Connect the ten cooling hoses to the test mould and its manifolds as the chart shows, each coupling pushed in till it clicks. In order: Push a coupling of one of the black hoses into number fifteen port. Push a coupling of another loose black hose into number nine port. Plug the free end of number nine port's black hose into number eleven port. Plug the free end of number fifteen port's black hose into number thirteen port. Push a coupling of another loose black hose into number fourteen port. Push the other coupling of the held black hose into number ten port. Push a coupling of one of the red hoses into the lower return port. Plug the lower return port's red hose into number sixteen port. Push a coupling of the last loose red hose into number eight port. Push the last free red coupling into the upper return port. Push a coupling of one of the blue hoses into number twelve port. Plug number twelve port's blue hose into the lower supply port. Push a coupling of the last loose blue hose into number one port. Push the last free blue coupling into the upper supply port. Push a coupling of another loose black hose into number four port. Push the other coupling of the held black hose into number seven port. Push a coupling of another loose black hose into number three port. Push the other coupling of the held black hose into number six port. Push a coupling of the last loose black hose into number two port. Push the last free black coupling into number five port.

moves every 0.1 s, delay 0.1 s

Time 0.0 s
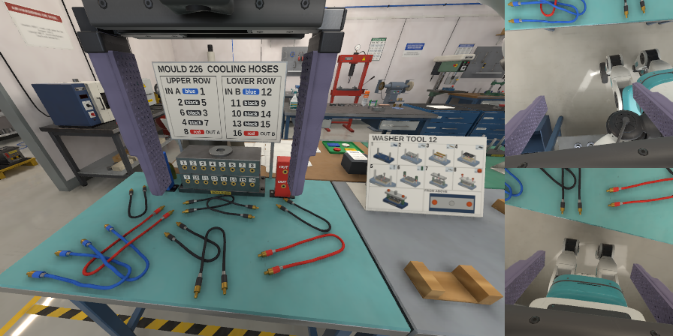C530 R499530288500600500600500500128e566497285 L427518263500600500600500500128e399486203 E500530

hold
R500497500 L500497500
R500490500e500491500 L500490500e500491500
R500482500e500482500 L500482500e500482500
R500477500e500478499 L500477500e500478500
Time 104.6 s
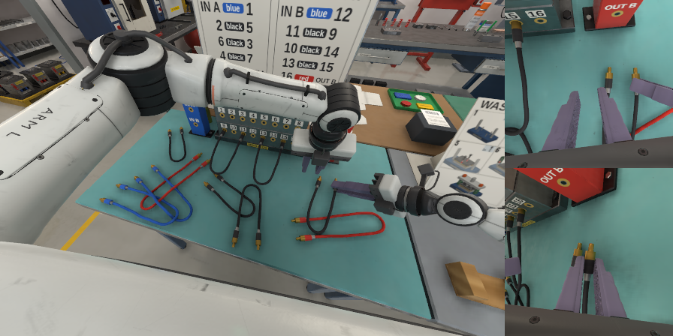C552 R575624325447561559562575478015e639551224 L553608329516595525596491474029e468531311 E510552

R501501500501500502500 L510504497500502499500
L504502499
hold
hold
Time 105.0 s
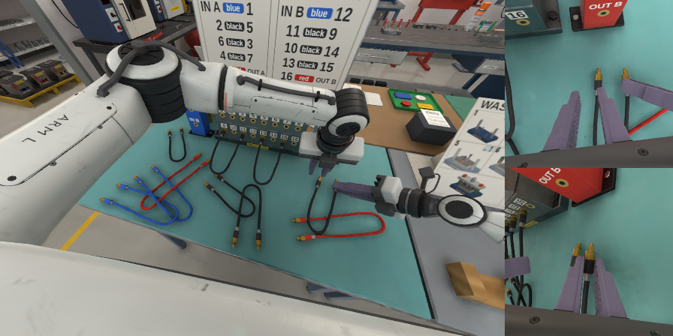C552 R575625325446560559560577478015e639552224 L556609328517595525595490472024e470532310 E510552

L500500500
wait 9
L501502500
L502505500500502500500
L504509500500504501500
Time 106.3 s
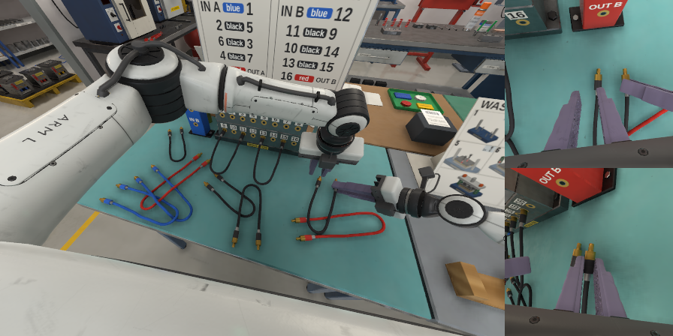C552 R575625325446560559560577478015e639552224 L556610328517595525595490472024e470533310 E510552

L505512501500505502500
L507515501500506502500
L509516501501507502500
L509517500501507502500
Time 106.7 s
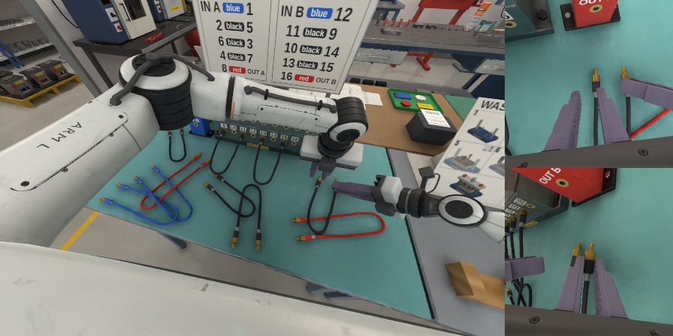C552 R575625325446560559561577478015e639552224 L559615329517596524593493464024e475537309 E510552

L507517501501507502500
L506517502501506502500e512507495
L506517502500504502500
L505516503
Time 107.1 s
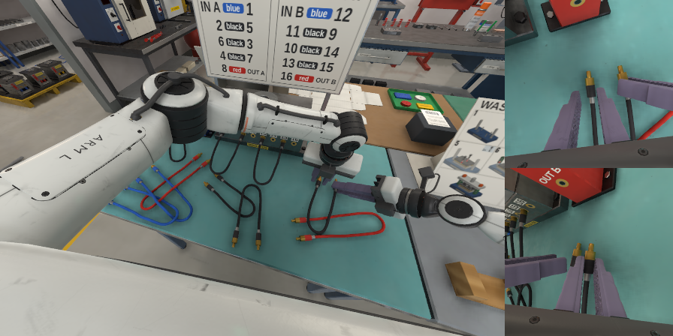C552 R575625325446560559560577478015e639552224 L562624329516596523589496455024e480542307 E510552

R500501500 L503514504
L501509503
L501505501
L501503500
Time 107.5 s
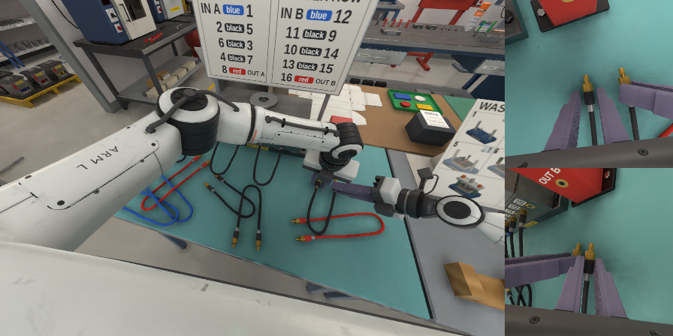C552 R575626325446560559560577478015e639553224 L563629330515596523589497454024e481545306 E510552

L500503500
L500503501
L501503501
hold
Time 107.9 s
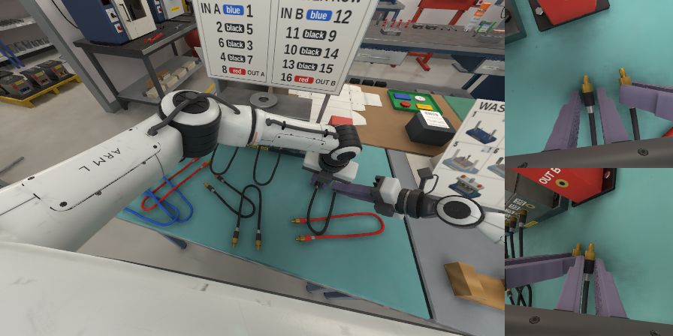C552 R575626326446560559561577478015e639553224 L563630331515596523589497454024e482546305 E510552

hold
hold
L500503501500501499476
hold
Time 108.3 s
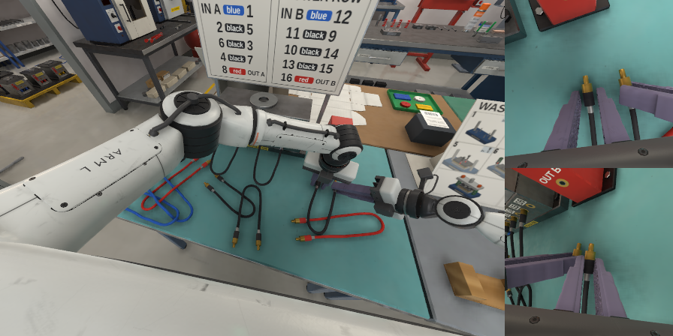C552 R575626326446560559561577478015e639553224 L563630331515596523589497454024e481546306 E510552

hold
hold
L502503500
hold
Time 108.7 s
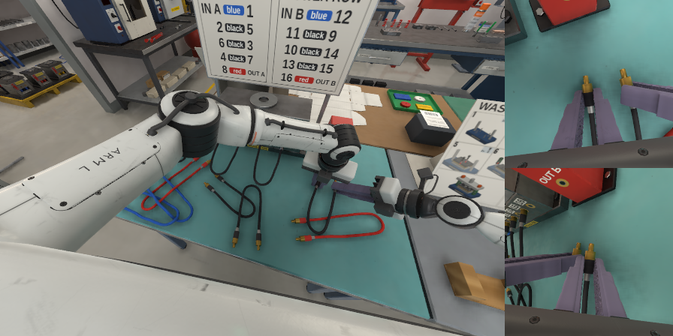C552 R575626326446560559561577478015e639553224 L563630331515596523588497453015e481546306 E510552

hold
hold
R500498501500500499500 L499499500500498500500
R499496501 L496494501500497499500
R499491501499500497500 L490484503500495499500
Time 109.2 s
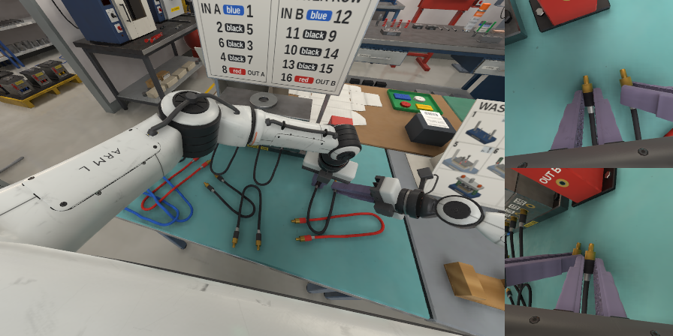C552 R575625326446560559561576478015e639552224 L563630331515596523589497455015e480545306 E510552

R497488501498499495500 L484477505500494499500
R494485503497499493500 L478476506499494499500
R491484504496499491500 L473477507499494499500
R488482506496499488500 L470479508499496500500
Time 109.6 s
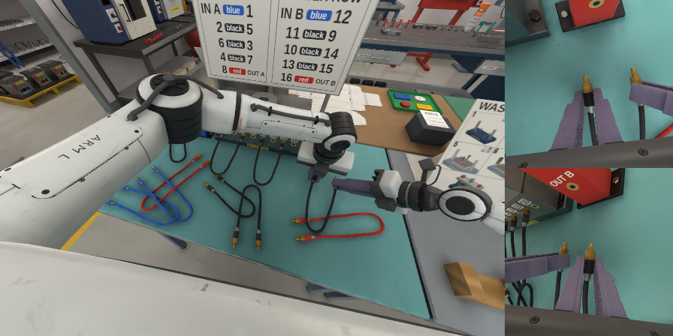C552 R573620326451567556568570476015e639549227 L555621333515596524593495463015e470539311 E510552

R485482506496499487500 L468482510500497500500e470483508
R484482507496499487500 L467483511
R484482507495499487500 L467482512499498500500
R483482506495499486500 L467482511499498500500
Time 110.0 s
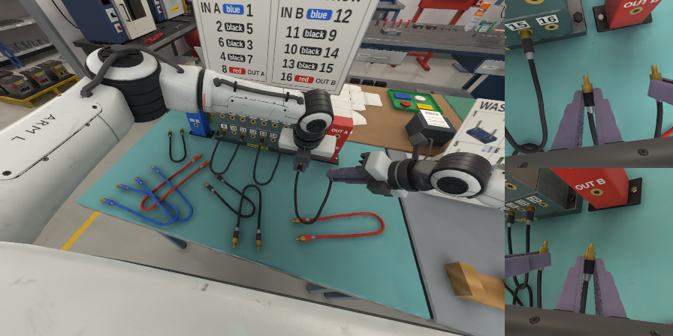C552 R567611329464578551580554474015e637547239 L541612338515596525594494467015e455532314 E510552

R483483505496499486500e485488540 L467483511499498500500
R484483506496499486500 L468483511500498500500
R484483506496499486500 L468483511500498501500
R482484507496499487500 L467484510500498501500e472488497
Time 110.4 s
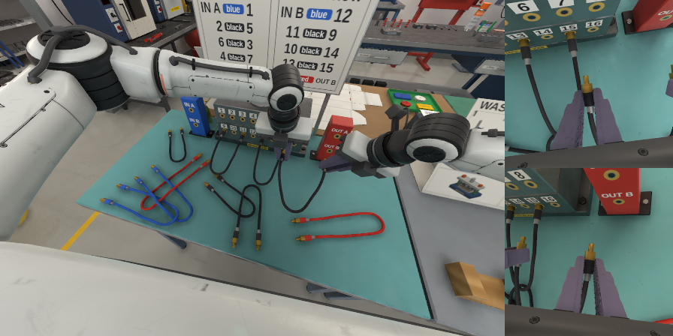C552 R560603332481587545590533472015e629542257 L526604342515596525595493470015e441528314 E510552

R481486508496499488500 L467486510499498500500
R476492511497499491500 L466491513
R471498514498499494500 L466498515
R468502516499500495500 L466502517
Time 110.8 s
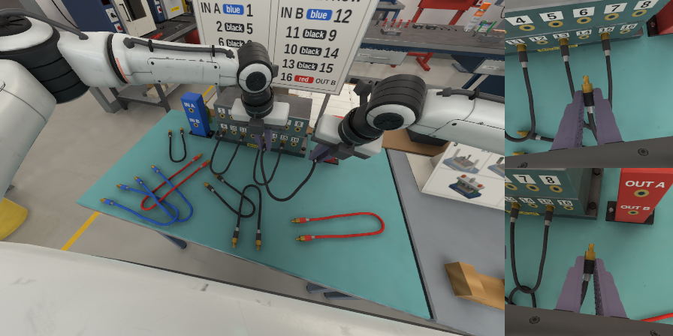C552 R550599336495592540594517472015e616538273 L512599348514596524596493472015e428526312 E510552

R467504517500500497500 L466505517e475502494
R466505518500500498500 L466506516
R467505519500500497500 L467505515
R468506519500500497500 L468506516
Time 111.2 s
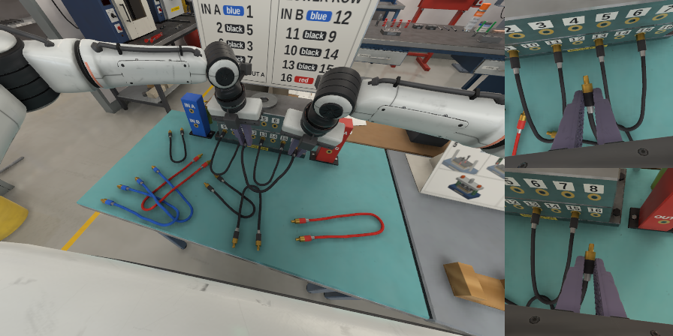C552 R535601344500592539595512471015e599539285 L497602355514596524596493472015e417529309 E510552

R468506519500499498500 L469506517
R473510517500499498500 L473510516
R479516515500500498500 L479515515
R489523513 L488523514e499508500
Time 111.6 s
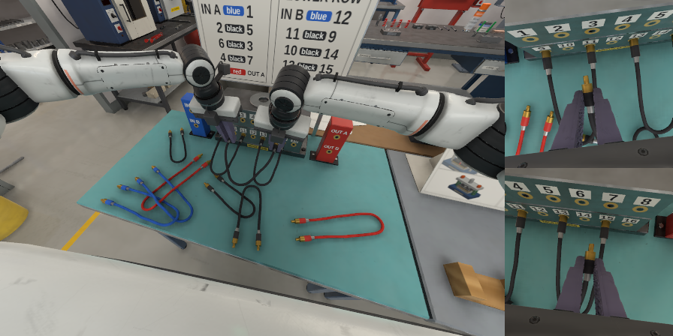C552 R523605352504593538596507472015e584541291 L484606362514596524596493472015e411533307 E510552

R499528512 L497528513
R505523515e497509500 L504522516
R505513517 L505513518
R504505515 L504505514501499500500
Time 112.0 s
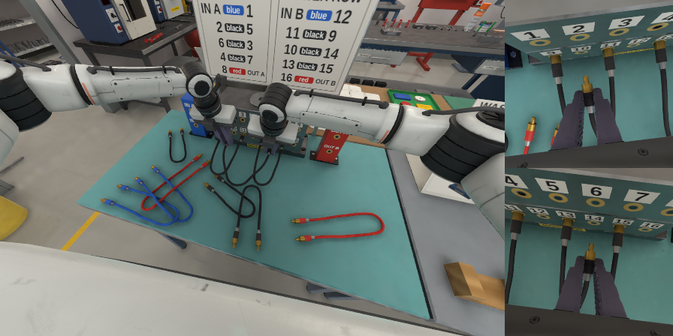C552 R522614358505593538596507471015e580545291 L483615369514596524596493472015e415536309 E510552

R503501510 L502501509
R501500505 L501500504501500500500
R500500501
L500500500
